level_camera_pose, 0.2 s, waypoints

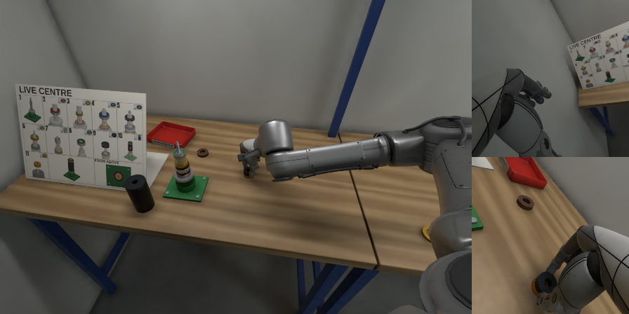R 43 532 535, 0 100 0, -34 0 94, 16, tips 15 27 134, 17 72 135, 7 47 79, -11 43 70. L -630 57 118, 0 100 0, 34 0 -94, 104, tips 9 10 133, 25 -112 135, 7 -113 135, -11 -113 131. Base. Head -20 41. Camera 557, 0 66 75, 100 0 0
R511633384500600500466500594016t500500500i500500500m500500500r500500500 L343514279500600500534500406104t500500500i500500500m500500500r500500500 B500500500 E500500

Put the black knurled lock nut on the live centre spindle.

R511633384500600500466500594001t501516496i502484495m500500498r500500498 L342514279500600500534500406104
